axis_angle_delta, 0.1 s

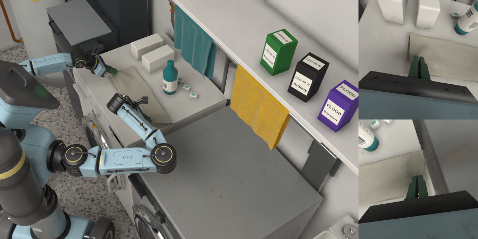R 357 -418 57, 39 -47 -79, -77 -64 1, 4. L 614 -178 58, 46 -57 -68, -77 -63 0, 3. Camera -727 -746 1422, 63 11 -77, 21 -98 3

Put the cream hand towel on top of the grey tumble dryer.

right position: 0.0 0.0 0.0; gripper: 0.5
left position: 0.1 0.0 0.0; gripper: 0.4
